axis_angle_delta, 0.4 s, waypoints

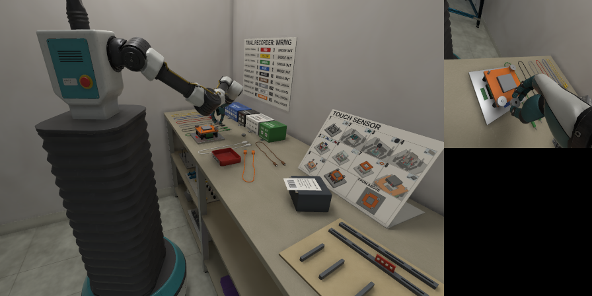R 438 -450 106, -1 1 -100, 46 89 0, 17, tips 15 31 124, 24 62 125, 6 63 125, -10 42 56, -22 42 51. Base. Camera -902 -565 534, 91 6 -41, 6 -100 -1

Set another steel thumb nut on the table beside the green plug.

position: 6.0 -8.6 -1.2; rotation: -0.01 0.00 -1.00 40.6; gripper: 0.2; thumb: 0.1 1.2 -0.4; index: -0.2 -0.8 -0.3; middle: 0.0 -0.6 -0.2; ring: 0.0 0.0 0.0; little: 0.0 0.0 0.0
base: 0.0 0.0 0.0
